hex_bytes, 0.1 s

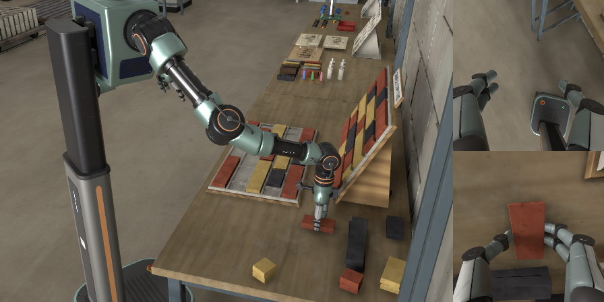R 296 912 1209, 0 100 0, 31 0 95, 44, tips 0 -30 145, 12 30 146, -12 30 146. L -229 781 1964, 25 91 34, 69 8 -72, 102, tips 0 60 146, 12 -59 147, -12 -59 147. Base. Camera 1791, 0 48 88, 100 0 0

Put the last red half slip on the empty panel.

7FE7FF79E800800800C4F80080080080080080080080080080080080080080080030F800800800800800800800800800800800800
